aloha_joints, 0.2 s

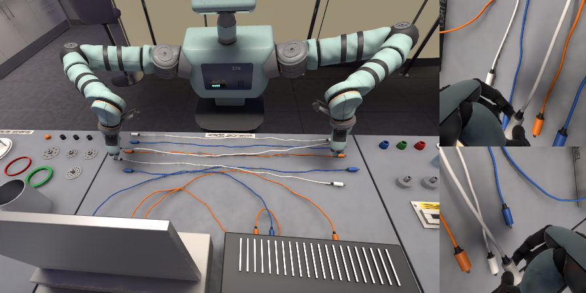R joints 73 99 -62 128 113 -108 66, 392 -389 65, -43 -47 -77, 85 8 -52, 3, tips 15 28 90, 16 49 92, 5 37 53. L joints 80 106 -69 136 111 -99 60, 356 384 66, -41 47 -79, -84 16 52, 3, tips 15 -27 90, 16 -48 92, 5 -37 53. Torso joints 180. Base. Camera 857 60 634, -65 -10 -75, -8 99 -6
[1.388, 1.857, -1.212, 2.381, 1.944, -1.728, 1.042, 0.04, 0.015, -0.027, 0.090, 0.016, -0.048, 0.092, 0.005, -0.037, 0.053, 1.281, 1.721, -1.073, 2.241, 1.968, -1.879, 1.144, 0.04, 0.015, 0.028, 0.090, 0.016, 0.049, 0.092, 0.005, 0.037, 0.053, 0.180, 0.000, 0.000, 0.000]

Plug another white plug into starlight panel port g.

[1.402, 1.873, -1.200, 2.388, 1.974, -1.741, 1.030, 0.00, 0.015, -0.032, 0.089, 0.017, -0.043, 0.089, 0.005, -0.038, 0.053, 1.295, 1.736, -1.065, 2.250, 1.994, -1.891, 1.136, 0.00, 0.015, 0.032, 0.089, 0.016, 0.045, 0.089, 0.005, 0.037, 0.053, 0.180, 0.000, 0.000, 0.000]
